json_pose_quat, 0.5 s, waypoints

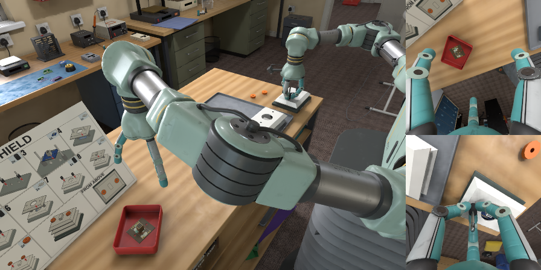R 463 -387 58, 0 0 -100, -13 -99 0, 11, tips 0 -14 146, 10 6 146, -13 7 146. L 579 328 220, 0 0 -100, 0 -100 0, 142, tips 0 82 147, 71 -41 147, -71 -41 147. Base. Camera 208 636 655, 45 -64 -62, -84 -54 -5
{"right": {"position": [0.463, -0.387, 0.058], "rotation": [0.001, 0.998, -0.064, -0.001], "gripper": 0.011, "thumb": [0.000, -0.014, 0.146], "index": [0.010, 0.006, 0.146], "middle": [-0.013, 0.007, 0.146]}, "left": {"position": [0.579, 0.328, 0.220], "rotation": [0.001, -1.000, 0.000, 0.001], "gripper": 0.142, "thumb": [0.000, 0.082, 0.147], "index": [0.071, -0.041, 0.147], "middle": [-0.071, -0.041, 0.147]}, "base": [0.000, 0.000, 0.000]}

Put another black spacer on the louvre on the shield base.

{"right": {"position": [0.463, -0.387, 0.056], "rotation": [0.001, 0.998, -0.060, -0.001], "gripper": 0.000, "thumb": [0.000, -0.013, 0.145], "index": [0.008, 0.005, 0.145], "middle": [-0.011, 0.006, 0.145]}, "left": {"rotation": [0.000, -1.000, 0.000, 0.001]}}
